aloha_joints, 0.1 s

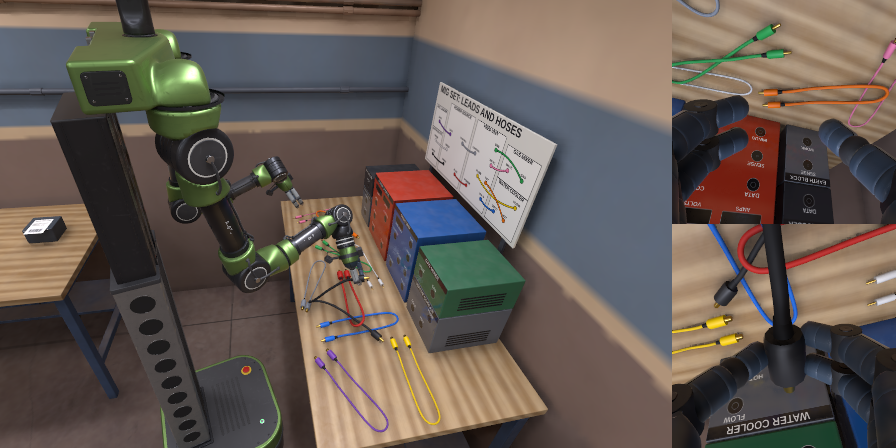R joints -17 6 95 -42 -109 -53, 534 -184 216, 34 -9 -94, 40 91 6, 19, tips 0 -17 144, 12 18 146, -12 19 146. L joints 1 -11 120 -40 -82 -85, 489 300 272, 47 0 -88, 0 100 0, 45, tips 0 32 146, 12 -31 146, -12 -31 146. Torso joints 806. Base. Camera 28 -953 1061, 39 73 -56, 90 -44 4
[0.026, -0.190, 2.096, -0.693, -1.437, -1.484, 0.36, 0.000, 0.032, 0.146, 0.012, -0.031, 0.146, -0.012, -0.031, 0.146, -0.291, 0.111, 1.657, -0.728, -1.906, -0.928, 0.15, 0.000, -0.017, 0.144, 0.012, 0.018, 0.146, -0.012, 0.019, 0.146, 0.806, 0.000, 0.000, 0.000]

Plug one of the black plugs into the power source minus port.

[0.026, -0.190, 2.096, -0.693, -1.437, -1.484, 0.36, 0.000, 0.032, 0.146, 0.012, -0.031, 0.146, -0.012, -0.031, 0.146, -0.341, 0.103, 1.758, -0.815, -1.929, -0.920, 0.03, 0.000, 0.006, 0.134, 0.012, -0.003, 0.137, -0.012, -0.003, 0.137, 0.806, 0.000, 0.000, 0.000]
